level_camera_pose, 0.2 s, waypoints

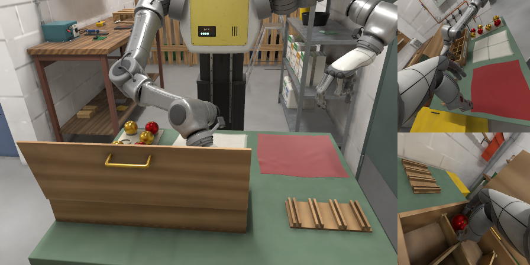R 55 490 566, 12 98 -14, 49 -18 -85, 33, tips 13 16 134, 17 81 135, 7 49 67, -11 47 60. L 370 338 805, 0 100 0, 93 1 36, 68, tips 12 -9 134, 26 -93 136, 7 -93 135, -11 -44 71. Base. Camera 539, -1 47 88, 100 3 0
R514623391512598486549482415033t500500500i500500500m500500500r500500500 L592584451500600500593501536068t500500500i500500500m500500500r500500500 B500500500

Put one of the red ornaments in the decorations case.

R513622391512598486549481415037t499497500i499503500r500499501 L592584451500600500593500536068
